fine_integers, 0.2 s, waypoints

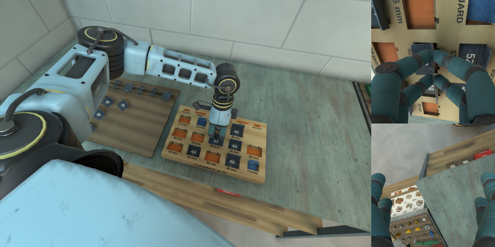R 333 -371 323, 0 0 -100, 0 100 0, 112, tips 19 -66 131, 19 66 131, -19 66 131, -19 -66 131. L 435 137 62, -13 -13 -98, 94 29 -16, 0, tips 18 6 130, 19 -7 130, -19 -5 131, -19 7 130. Base. Head 36 56. Camera 111 41 602, 45 33 -83, 59 -81 0
33259,-37134,32265,-4,-31393,9,11170,1857,-6588,13114,1857,6572,13120,-1857,6571,13121,-1857,-6572,13120,43542,13702,6153,-18370,-25012,2863,0,1836,562,13031,1857,-685,13041,-1857,-501,13089,-1857,735,13047,0,0,0,6282,9763

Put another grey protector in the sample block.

33244,-37131,32272,-5,-31389,26,11170,1857,-6583,13117,1857,6567,13123,-1857,6567,13123,-1857,-6567,13123,43612,13997,6011,-18441,-24887,2986,0,1836,-516,12494,1857,1094,12100,-1857,1222,12172,-1857,-1139,12052,-6,9,-3,6277,9763
